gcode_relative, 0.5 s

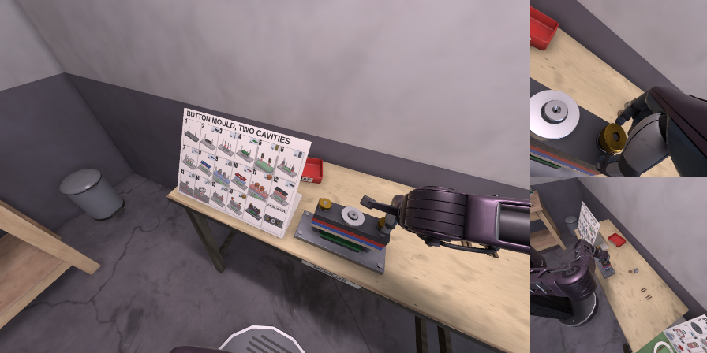R 457 -123 156, 0 1 -100, 98 -20 0, 28, tips 12 12 104, 12 67 106, 5 37 62, -8 34 55, -18 33 50. Base. Camera 124 32 561, 63 30 -72, 43 -90 0

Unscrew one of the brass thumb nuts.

G91 G1 X0.2 Y0.7 Z-1.4 A0.0 B0.0 C-36.7 S27.9
